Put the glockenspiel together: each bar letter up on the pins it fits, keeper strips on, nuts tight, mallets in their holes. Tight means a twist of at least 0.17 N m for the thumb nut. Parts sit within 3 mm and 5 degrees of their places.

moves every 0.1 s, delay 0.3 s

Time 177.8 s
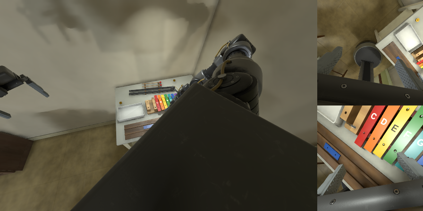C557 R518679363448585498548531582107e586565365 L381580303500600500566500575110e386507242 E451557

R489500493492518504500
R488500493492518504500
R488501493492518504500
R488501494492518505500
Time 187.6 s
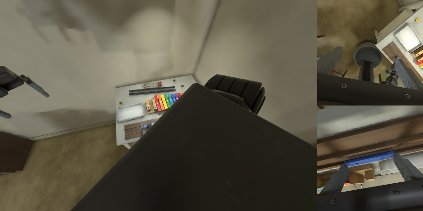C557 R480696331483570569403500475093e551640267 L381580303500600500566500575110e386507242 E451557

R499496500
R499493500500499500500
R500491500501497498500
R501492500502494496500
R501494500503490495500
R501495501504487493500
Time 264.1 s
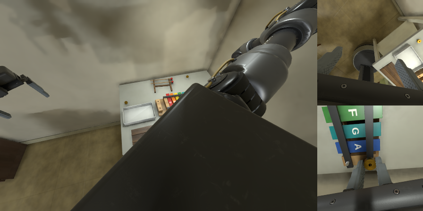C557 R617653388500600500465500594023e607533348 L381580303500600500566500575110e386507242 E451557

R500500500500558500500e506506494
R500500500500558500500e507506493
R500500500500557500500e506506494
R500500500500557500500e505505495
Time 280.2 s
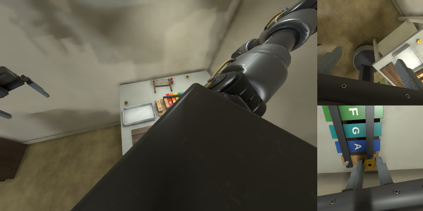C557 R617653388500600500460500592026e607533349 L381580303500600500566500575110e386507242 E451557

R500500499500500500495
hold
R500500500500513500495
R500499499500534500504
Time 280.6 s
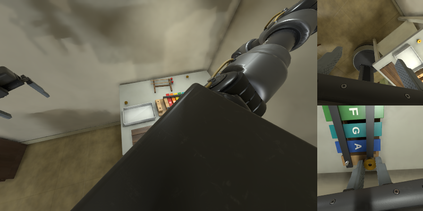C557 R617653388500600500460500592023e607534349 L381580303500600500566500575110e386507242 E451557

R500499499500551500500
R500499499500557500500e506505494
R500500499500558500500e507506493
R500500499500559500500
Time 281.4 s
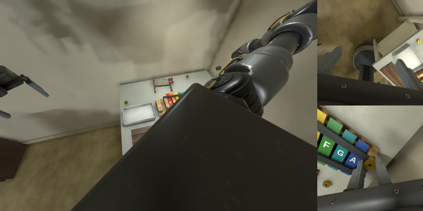C557 R617653388500600500559500581023e610535346 L381580303500600500566500575110e386507242 E451557

R500499500500558500500e507507493
R500500500500557500500e506507494
R500500500500545500515
R500500500500524500508
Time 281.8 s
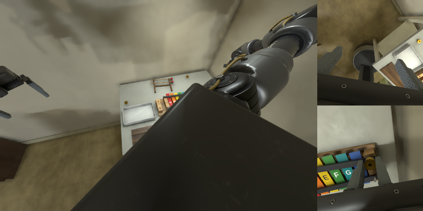C557 R617653388500600500599500512023e611537344 L381580303500600500566500575110e386507242 E451557

hold
hold
hold
hold
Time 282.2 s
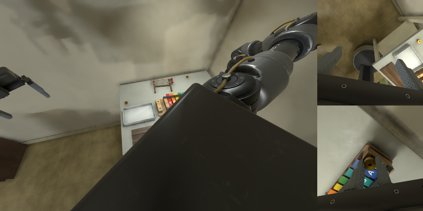C557 R617654388500600500588500452025e613540343 L381581303500600500566500575110e386507242 E451557

R499499499500488500500
R499499500500466500500
R500500500500449500500
R500500500500443500500
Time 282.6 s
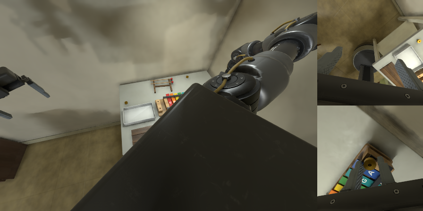C557 R617654388500600500588500453031e613540343 L381581303500600500566500575110e386507242 E451557

R500500499500442500500e496495504
R500499500500442500500e497496503
R500499500500442500500e496496504
R500500499500443500500e495495504
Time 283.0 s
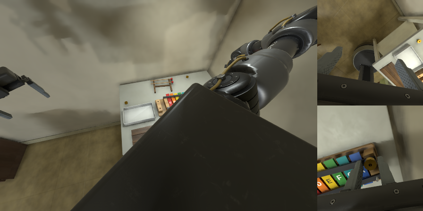C557 R617654388500600500598500522031e611538345 L381581303500600500566500575110e386507242 E451557

R500500499500442500500e495495504
R500499500500442500500e495495504
R500499501500442500500e495495505
R500500500500442500500e495497505
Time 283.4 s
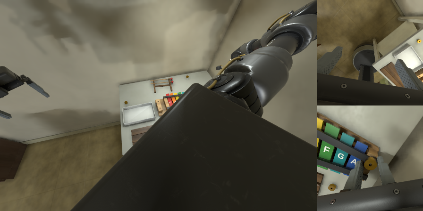C557 R617653388500600500550500586031e609535346 L381580303500600500566500575110e386507242 E451557

R500500500500454501500
R500500499500477500500
R500499500500494500500
hold
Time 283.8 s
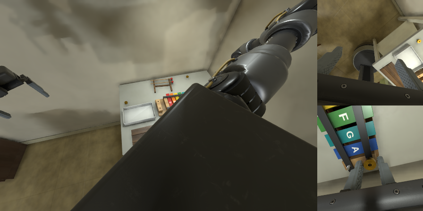C557 R617653388500600500471500596031e607533348 L381580303500600500566500575110e386507242 E451557

R500500499500500500495
hold
R500500500500500500495
hold
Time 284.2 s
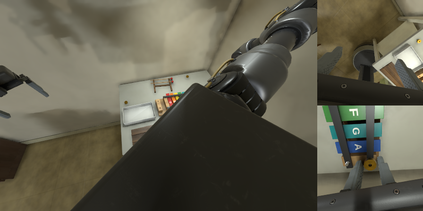C557 R617653388500600500460500592031e607533349 L381580303500600500566500575110e386507242 E451557

R500500500500500500495
hold
R500500500500513500495
R500500500500535500504
R500499500500551500500
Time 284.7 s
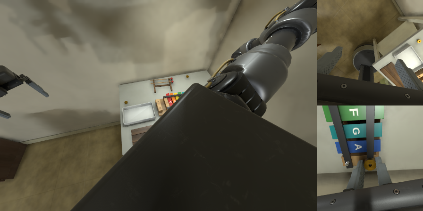C557 R617653388500600500460500592024e607533349 L381580303500600500566500575110e386507242 E451557

R501499500500556500500
R500499500500558500500
R500499500500558500500e507506494
R500499500500558500500e507506493
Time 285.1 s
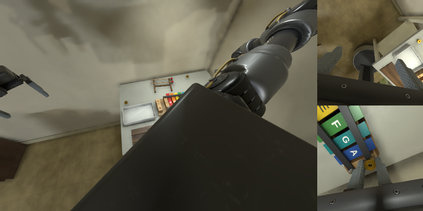C557 R617653388500600500511500599023e608534348 L381580303500600500566500575110e386507242 E451557

R500499500500558500500e506506494
R500499500500558500500
R500499500500558500500
R500499499500558500500
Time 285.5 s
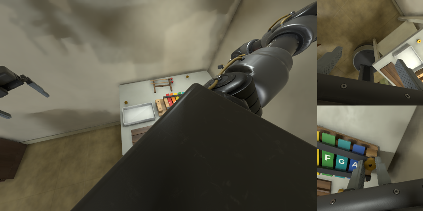C557 R617653388500600500580500560023e610536346 L381580303500600500566500575110e386507242 E451557

R500499499500558500500
R499499499500545500515
R499499499500523500508
hold
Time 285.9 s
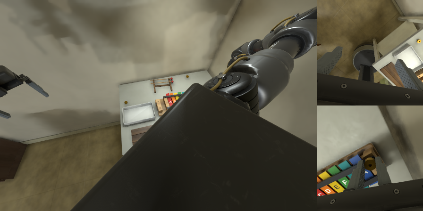C557 R617653388500600500598500481023e612538344 L381580303500600500566500575110e386507242 E451557

hold
hold
R500500501500500500500
R500500500500488500500e501501499
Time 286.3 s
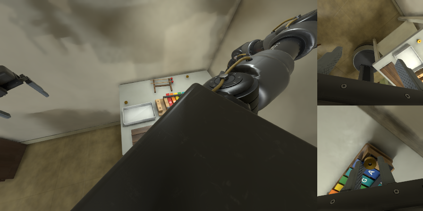C557 R617653388500600500588500452031e613539343 L381580303500600500566500575110e387507242 E451557

R500499500500466500500e499499501
R500499500500449500500e497496504
R500500500500443500500
R500500500500442500500
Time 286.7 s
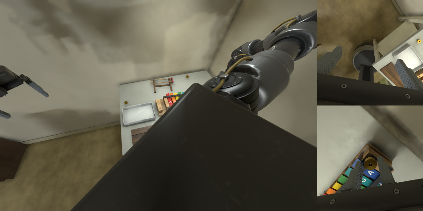C557 R617653388500600500593500463031e613539343 L381580303500600500566500575110e386507242 E451557

R500500499500441500500
R500499499500442500500
R500500499500442500500
R500500500500443500500e496497503
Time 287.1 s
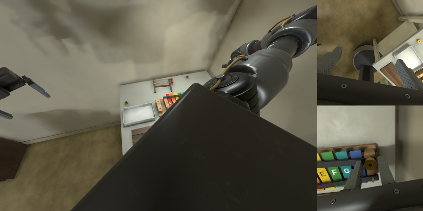C557 R617654388500600500591500541031e611538345 L381581303500600500566500575110e386508242 E451557

R500500500500442500500e497498502
R500500500500442500500
R500499499500442500500
R500500500500455501500
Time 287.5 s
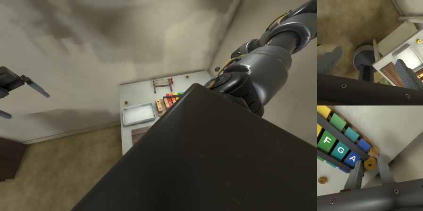C557 R617653388500600500531500595031e609535347 L381580303500600500566500575110e386507242 E451557

R500500500500477500500
R500501500500494500500
hold
R500500500500500500500
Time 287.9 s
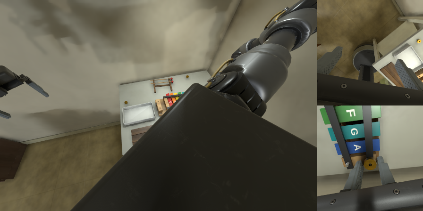C557 R617653388500600500462500592031e607533349 L381580303500600500566500575110e386507242 E451557

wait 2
R500500500500500500495
hold
R500500500500500500495
R500499499500500500495
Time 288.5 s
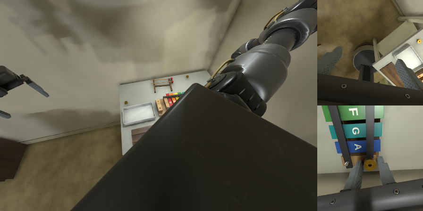C557 R617653388500600500460500592031e606533349 L381580303500600500566500575110e386507242 E451557

hold
hold
R500500500500500500495
hold
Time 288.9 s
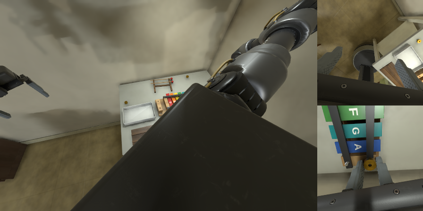C557 R617653388500600500460500592024e606533349 L381580303500600500566500575110e386507242 E451557

R500500500500500500495
R500500500500500500504
R500500500500513500500
R500500500500535500500
R500500500500551500500
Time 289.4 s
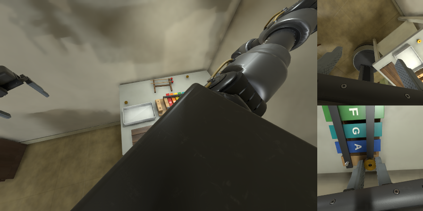C557 R617653388500600500460500592023e606533349 L381580303500600500566500575110e386507242 E451557

R500500500500557500500e507505493
R500500500500557500500
R500499499500557500500
R500499499500557500500
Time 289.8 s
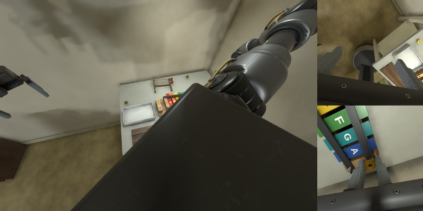C557 R617653388500600500501500600023e607534348 L381580303500600500566500575110e386507242 E451557

R500499500500559500500
R500499500500558500500
R500499500500558500500e507507493
R500499500500558499500
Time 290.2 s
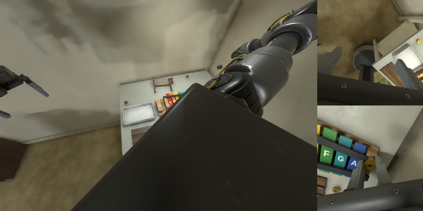C557 R617653388500600500566500575023e610536346 L381580303500600500566500575110e386507242 E451557

R500499500500558499500
R500499500500545500514
R500499500500524500508
hold
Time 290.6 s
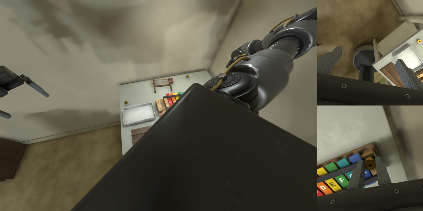C557 R617653388500600500600500491023e612539344 L381580303500600500566500575110e386507242 E451557

hold
R500500499500487500500
R500500499500465500500
R500500499500449500500e497496503
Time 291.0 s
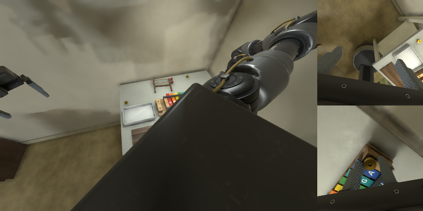C557 R617653388500600500587500451030e613540343 L381580303500600500566500575110e386507242 E451557

R499500500500443500500e497496503
R499500500500442500500
R500500500500442500500
R500500500500442500500
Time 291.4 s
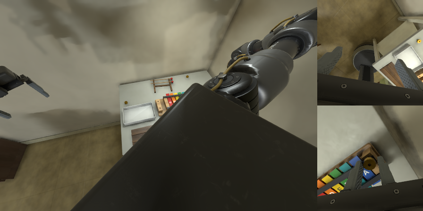C557 R617653388500600500600500491031e612538344 L381580303500600500566500575110e386507242 E451557

R500499500500441500500
R500499499500442500500
R500499499500442501500e497497503
R500500500500443501500e497498503
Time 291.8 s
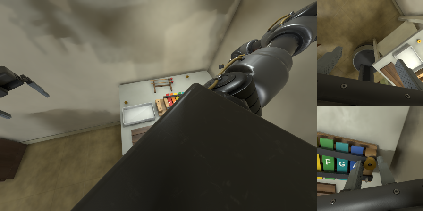C557 R617653388500600500574500567031e610536346 L381580303500600500566500575110e386507242 E451557

R500500500500442500500e496497504
R500500499500454500500
R499499500500476500500
hold
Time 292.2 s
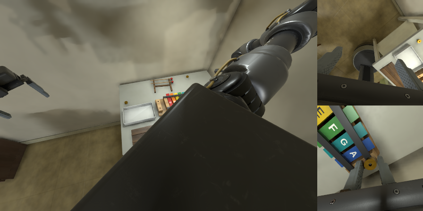C557 R617653388500600500511500599031e608534348 L381580303500600500566500575110e386507242 E451557

hold
R500500500500500500495
hold
R500500500500500500495
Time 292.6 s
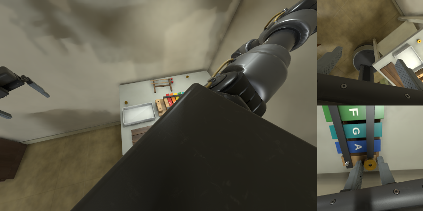C557 R617654388500600500460500592031e607534349 L381581303500600500566500575110e386507242 E451557

R500500500500501500495
R500500500500500500495
R500500500500500500500
R500500500500512500495
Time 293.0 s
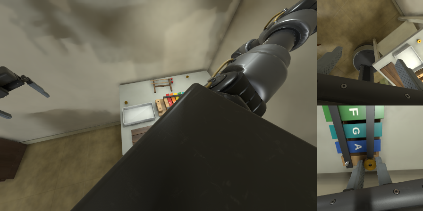C557 R617654388500600500460500592024e607534349 L381581303500600500566500575110e386507242 E451557

R500499500500534500504
R500499499500551500500
R500499499500557500500
R500499499500558500500e507505493
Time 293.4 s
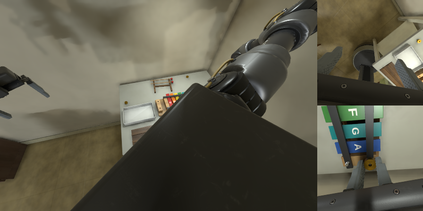C557 R617654388500600500466500594023e607534349 L381580303500600500566500575110e386507242 E451557

R500499500500558500500e507506493
R500499500500558500500e506506494
R500499499500558500500e505505495
R500499499500558500500e506505494
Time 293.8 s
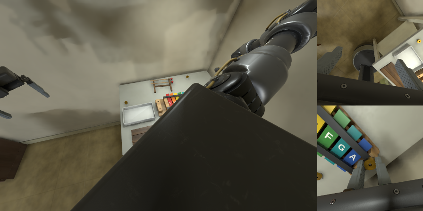C557 R617654388500600500540500592023e609535347 L381580303500600500566500575110e386507242 E451557

R500499499500558499500
R500499499500557499500
R500499499500558500500
R500499499500546500514
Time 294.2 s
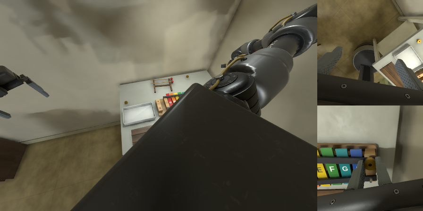C557 R617653388500600500595500532023e611537344 L381580303500600500566500575110e386507242 E451557

R500499499500524500508
R500499499500507500500
hold
R499500500500487500500
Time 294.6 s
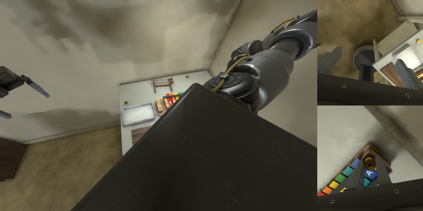C557 R617654388500600500590500457023e612539343 L381580303500600500566500575110e386507242 E451557

R499500501500465500500e498499502
R500500501500449500500e497497503
R500500500500443500500e496495504
R500500500500442500500e495494505
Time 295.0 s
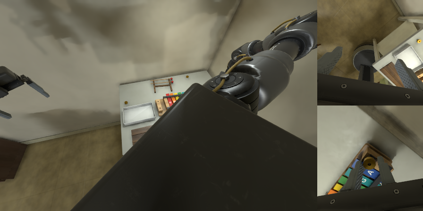C557 R617653388500600500590500457031e612539343 L381580303500600500566500575110e386507242 E451557

R499500500500442500500e495495505
R500499500500443500500
R500499499500442500500
R500500499500442500500
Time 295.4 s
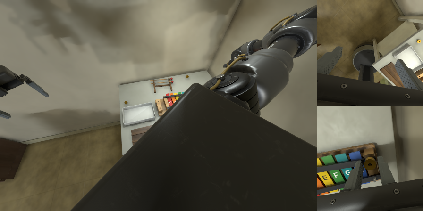C557 R617653388500600500595500532031e611537345 L381580303500600500566500575110e386507242 E451557

R500500499500443500500
R500499500500443500500e497497503
R500499500500443501500
R500500500500455500500
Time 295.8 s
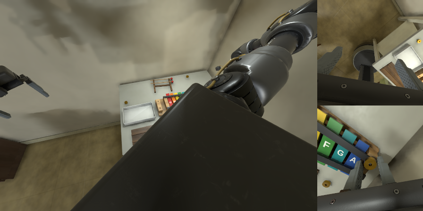C557 R617653388501600500540500592031e609535347 L381580303500600500566500575110e386507242 E451557

R500500500500476500500
hold
R500499500
hold
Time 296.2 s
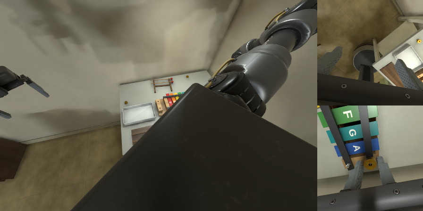C557 R617653388500600500466500594031e607533349 L381580303500600500566500575110e386507242 E451557

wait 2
R500501500
R500501500500500500495
hold
R500500500500500500495
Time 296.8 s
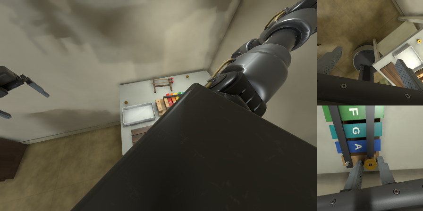C557 R617653388500600500461500592031e607533349 L381580303500600500566500575110e386507242 E451557

R500500500500500500495
hold
hold
R500500499500500500495
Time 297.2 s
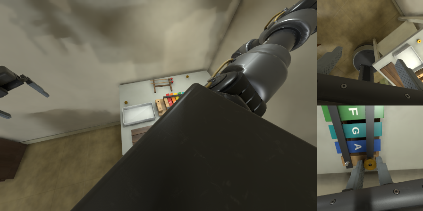C557 R617653388500600500461500592026e607533349 L381580303500600500566500575110e386507242 E451557

hold
R500500499500503500495
R500499500500523500500
R500499500500544500504
R500500500500555500500
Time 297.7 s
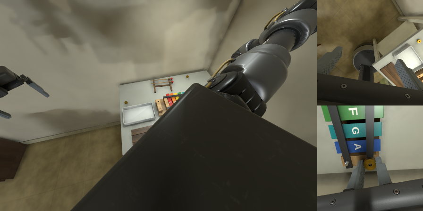C557 R617654388500600500461500592023e607533349 L381580303500600500566500575110e386507242 E451557

R500499500500557500500e506505494
R500499500500558500500e507506494
R500499500500558500500e506505494
R500499500500558500500e505504495
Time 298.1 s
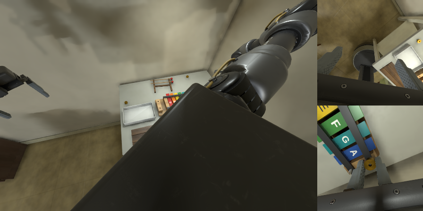C557 R617654388500600500511500599023e608534348 L381580303500600500566500575110e386507242 E451557

R500499500500558500500e505505495
R500499500500558500500e505505495
R500499500500557500500e505505495
R500499500500558500500e505506495
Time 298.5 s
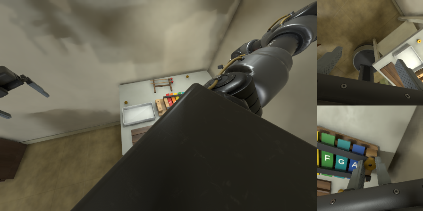C557 R617653388500600500580500560023e610536346 L381580303500600500566500575110e386507242 E451557

R500499500500554500514
R500499500500535500508
R500499500500514500500
hold
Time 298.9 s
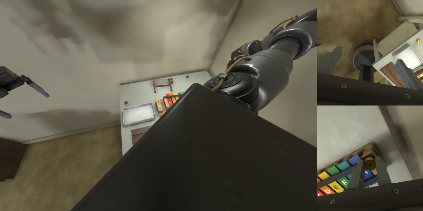C557 R617654388500600500598500481023e612539344 L381580303500600500566500575110e386507242 E451557

R499500499500496500500
R499500499500476500500
R500500500500456500500
R500500500500445500500
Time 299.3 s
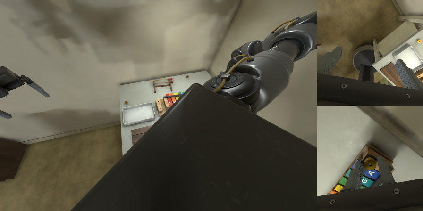C557 R617654388500600500587500452031e613540343 L381580303500600500566500575110e386507242 E451557

R500500500500442500500e496496504
R500499500500442500500e497496503
R500499500500442500500e496496504
R500499500500442500500e495494505
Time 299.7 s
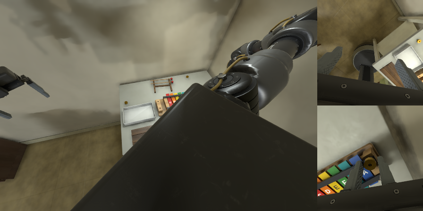C557 R617654388500600500600500501031e611538345 L381580303500600500566500575110e386507242 E451557

R500500500500442500500e495496505
R500499500500442500500e495495504
R499500499500442500500e495496505
R499499500500443500500e495495504
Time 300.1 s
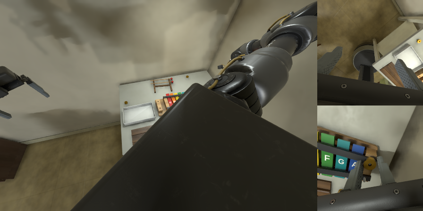C557 R617654388500600500567500574031e609536346 L381580303500600500566500575110e386507242 E451557

R500500500500445500500e495496505
R500501499500464500500
R500499500
hold
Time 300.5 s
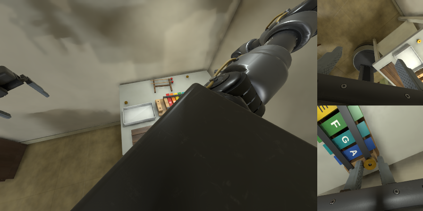C557 R617653388501600500491500600031e607534348 L381580303500600500566500575110e386507242 E451557

R500499500500500500495
hold
R500500500500500500495
R500500500500501500495
